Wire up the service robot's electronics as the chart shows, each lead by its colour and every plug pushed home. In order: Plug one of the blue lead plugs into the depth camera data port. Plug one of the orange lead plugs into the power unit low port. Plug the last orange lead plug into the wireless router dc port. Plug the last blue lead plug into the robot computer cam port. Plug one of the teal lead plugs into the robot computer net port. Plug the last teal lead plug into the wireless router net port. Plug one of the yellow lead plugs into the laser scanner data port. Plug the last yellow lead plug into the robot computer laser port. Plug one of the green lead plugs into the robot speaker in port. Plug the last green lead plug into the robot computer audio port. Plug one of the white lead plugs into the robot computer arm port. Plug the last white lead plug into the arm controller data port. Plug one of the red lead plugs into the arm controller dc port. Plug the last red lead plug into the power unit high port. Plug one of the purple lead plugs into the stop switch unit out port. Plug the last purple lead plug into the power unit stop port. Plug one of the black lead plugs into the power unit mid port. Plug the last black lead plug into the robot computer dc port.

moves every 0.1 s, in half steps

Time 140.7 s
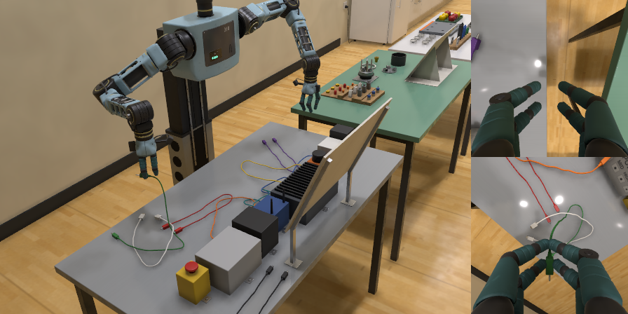C529 R419700589500600499523499403000t519494628i519505628m481512631r481488631e375654652 L575730772500600500560500580024t519520631i519480631m481479631r481521631e552619818

R635486580502434501500t500495502i500505502m500496499r500504499
R635498585503438499500
R635502585503440499500e521478442
R634506586503440499500t500510494i500485491m500479489r500521489e531470426
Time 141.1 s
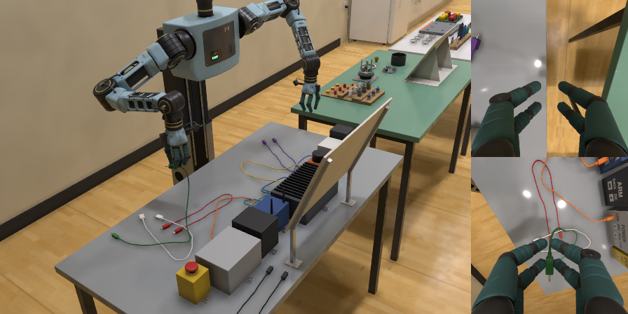C529 R441700602499600499556500417002t519490629i519509629m481513631r481487631e377652645 L575730772500600500560500580024t519520631i519480631m481479631r481521631e552618818

R628512593502440496500t500522487i500469478m500464476r500536476e539460419
R619518599502440496500t500526482i500465469m500458466r500542466
R595524599502446496500t500519489i500474480m500464475r500536475
R572528595504454497500t500512493i500481487m500471483r500529483
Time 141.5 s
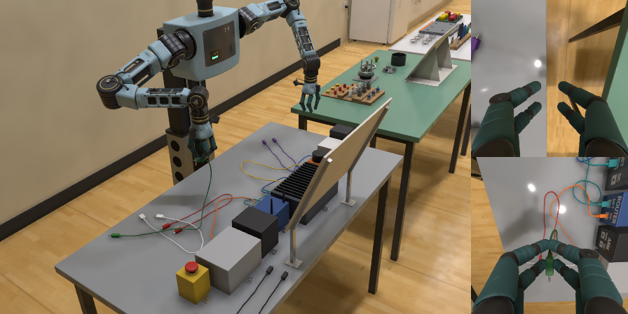C529 R461703617499600499579500439000t519494627i519504627m481511631r481489631e384644630 L575730772500600500560500580024t519520631i519480631m481479631r481521631e552618818

R555532589504460497500t500506498i500490494m500479490r500520490e556432429
R541534582504464497500t500500501i500499499m500489495r500511495e549474453
R532534576501468498500t500495503i500506503m500496499r500504499
R532534573501470498500t500495502
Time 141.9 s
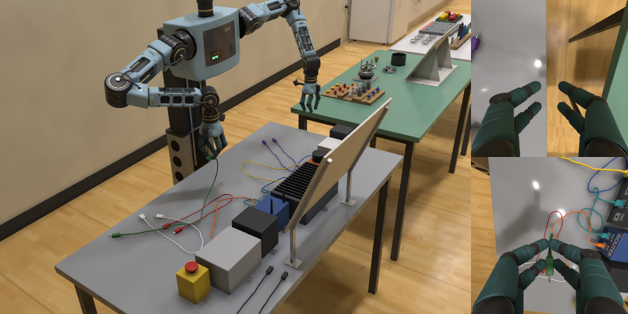C529 R468709630499600500590501456000t519491629i519507628m481513631r481488631e392639622 L575730772500600500560500580024t519520631i519480631m481479631r481521631e552618818

R534536581501468498500t500498501i500503501m500493498r500507498
R542544598501460498500t500512493i500483489m500475487r500525487e550610526
R551552616501452498500t500524485i500467475m500462473r500538473
R556558629501448498500t500525483i500466471m500458466r500542466
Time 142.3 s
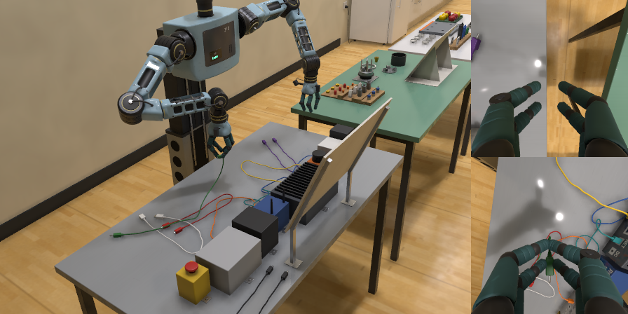C529 R475717646499600500598501478000t519494627i519504626m481511631r481489631e400658626 L575730772500600500560500580024t519520631i519480631m481479631r481521631e552618818

R557558636501442498500t500519488i500473479m500462472r500538472
R551558638503432499500t500513492i500480486m500469480r500531480
R542556638505418498500t500507497i500488493m500477488r500523488
R528550631507400499500t500501500i500497499m500486494r500514494
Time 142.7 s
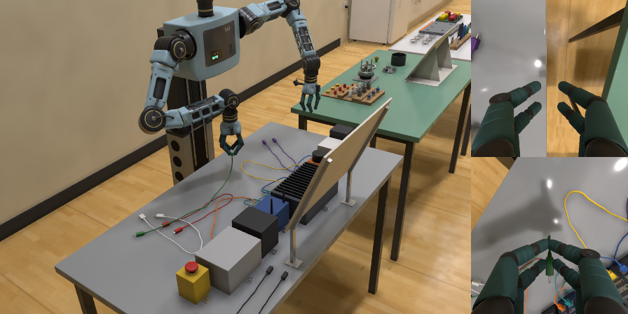C529 R483727669499600501598501518000t519493627i519504626m481512631r481489631e413675634 L575730772500600500560500580024t519520631i519480631m481479631r481521631e552618818

R514544624510384503500t500494502i500507503m500495498r500504498
R502536612511374505500t500494502i500507503m500496498r500504498
R496532605512370508500
R492530600511370510500t500507498i500491496m500484493r500516493
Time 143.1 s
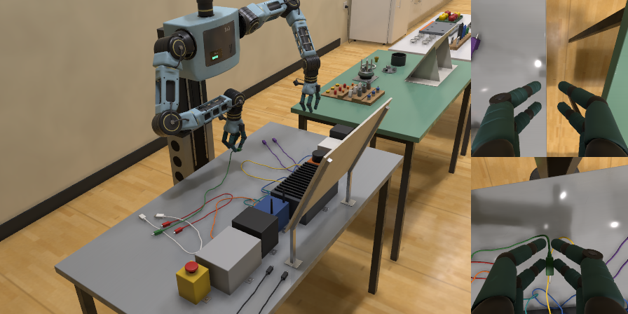C529 R484733688494600504562501578006t519488629i519510629m481513631r481487631e426680639 L575730772500600500560500580024t519520631i519480631m481479631r481521631e552618818

R491528598508370511500t500520490i500473483m500468481r500532481
R491528598506368512500t500528482i500463469m500458467r500542467
R493530594504374511500t500520487i500472478m500462472r500538472
R502538588502388510500t500514492i500480486m500469480r500531481
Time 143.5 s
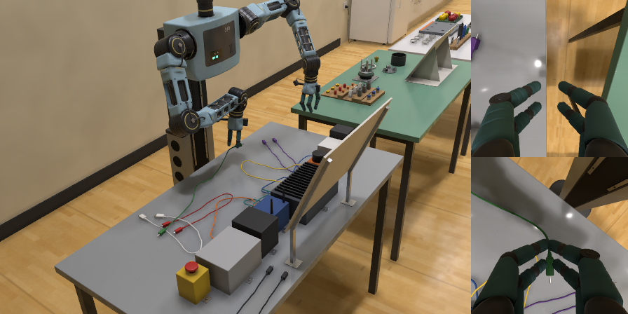C529 R483738704486599498493501600000t519494627i519503626m481511631r481489630e441683644 L575730772500600500560500580024t519520631i519480631m481479631r481521631e552618818

R513548575500410509500t499508496i500488493m500477488r500523488
R523552553500442504500t500501500i500497499m500485494r500514494
R532554535t500495502i500507503m500495498r500504498
R535554524t500495502i500507503m500496498r500504498
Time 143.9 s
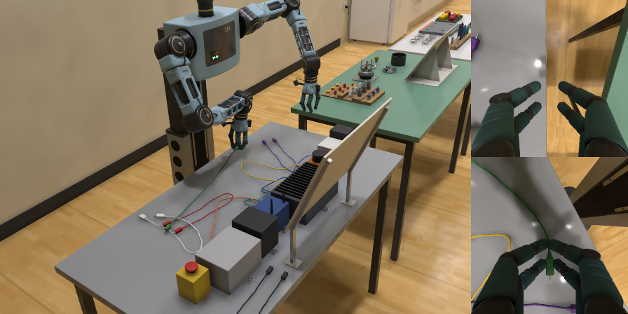C529 R487747713484598493461500592000t519491629i519507627m481513631r481488631e453684653 L575730772500600500560500580024t519520631i519480631m481479631r481521631e552618818

R536552517m500495498
R532550516t500506498i500491496m500484493r500516493
R527542513t500519490i500473483m500468481r500532481
R516526508t500528481i500463469m500458466r500542467
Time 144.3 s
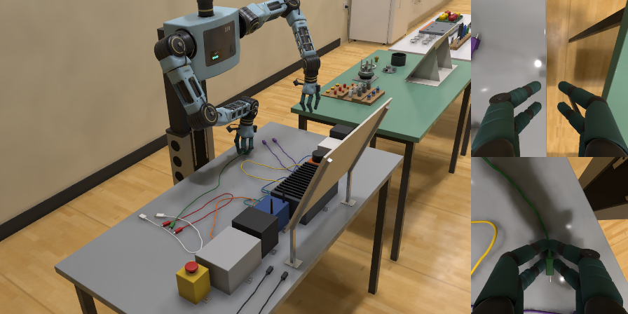C529 R493755716484598493461500592000t519494627i519504626m481512631r481489630e456684659 L575730772500600500560500580024t519520631i519480631m481479631r481521631e552618818

R507512503t500522484i500469473m500459468r500540469
Rt500511493i500483487m500471482r500528482
R498502499500500500500t500492501i500507501m500493496r500506496
Rt500481504i500522505m500507500r500492500
